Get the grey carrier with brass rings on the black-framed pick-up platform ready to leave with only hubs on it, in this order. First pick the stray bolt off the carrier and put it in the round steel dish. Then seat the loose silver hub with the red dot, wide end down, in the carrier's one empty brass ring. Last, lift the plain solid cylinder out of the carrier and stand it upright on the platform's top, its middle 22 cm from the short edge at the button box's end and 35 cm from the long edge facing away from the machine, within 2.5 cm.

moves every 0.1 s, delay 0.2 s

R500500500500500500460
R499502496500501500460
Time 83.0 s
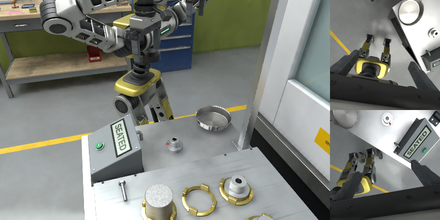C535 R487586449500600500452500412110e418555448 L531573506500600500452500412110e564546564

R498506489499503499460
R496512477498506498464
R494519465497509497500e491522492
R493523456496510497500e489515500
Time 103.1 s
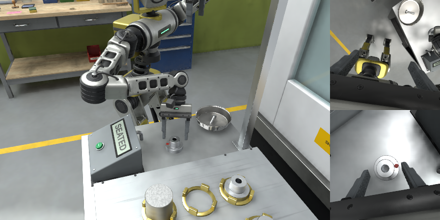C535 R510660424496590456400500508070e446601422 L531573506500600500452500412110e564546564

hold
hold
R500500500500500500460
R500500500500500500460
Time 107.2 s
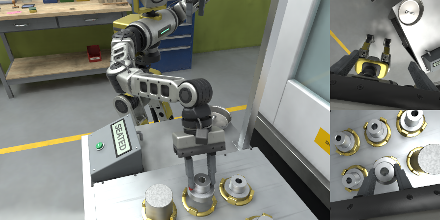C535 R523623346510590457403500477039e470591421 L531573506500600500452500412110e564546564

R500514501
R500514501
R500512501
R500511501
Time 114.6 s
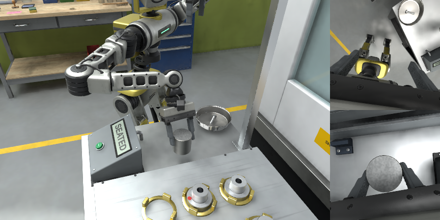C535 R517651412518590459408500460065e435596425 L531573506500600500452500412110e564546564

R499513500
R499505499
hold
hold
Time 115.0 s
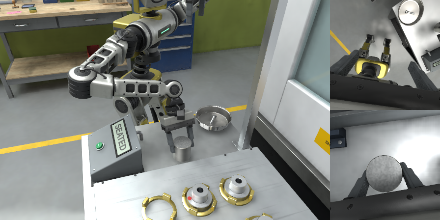C535 R517660413518590460409500459065e437598424 L531573506500600500452500412110e564546564

hold
R500501500500500500527
hold
hold
hold
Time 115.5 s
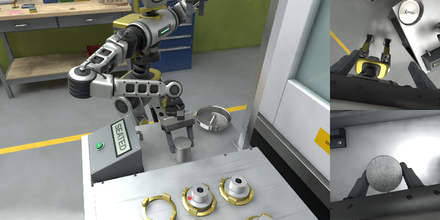C535 R517660413518590459409500459078e437598424 L531573506500600500452500412110e564546564

R499497501
R498490503
R497477507
R495464512
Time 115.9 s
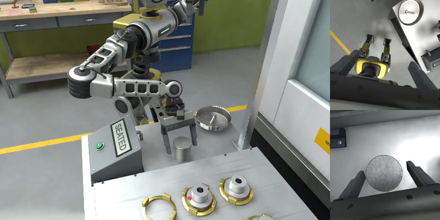C535 R516658413518590460409500459092e436598425 L531573506500600500452500412110e564546564

R494456513
R495455511
R496462508
R497472505
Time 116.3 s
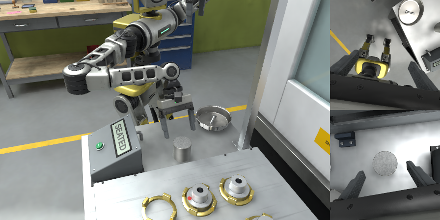C535 R514643418518590460409500459092e434596425 L531573506500600500452500412110e564546564

R498483503
hold
hold
hold
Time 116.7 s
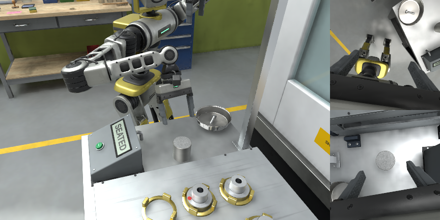C535 R513632420518590460409500459092e434594425 L531573506500600500452500412110e564546564

R500500500
hold
hold
hold
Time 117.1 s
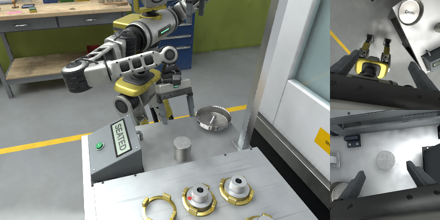C535 R513632420518590460409500459092e434594425 L531573506500600500452500412110e564546564

hold
hold
hold
hold
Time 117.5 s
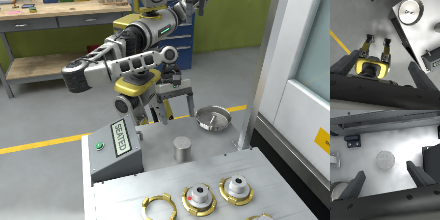C535 R513632420518590460409500459092e434594425 L531573506500600500452500412110e564546564

done
